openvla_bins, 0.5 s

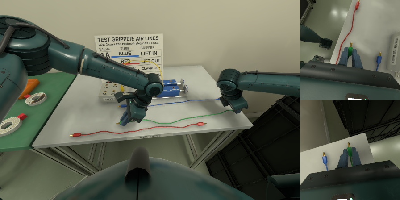R 399 42 515, 59 54 59, 3 72 -69, 13. L -111 88 467, -57 66 49, -22 -70 69, 13. Base. Head -4 45. Camera 435, 0 -70 -71

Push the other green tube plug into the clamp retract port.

98 73 101 134 126 193 0 122 67 111 144 132 69 1 128 128 128 128 128
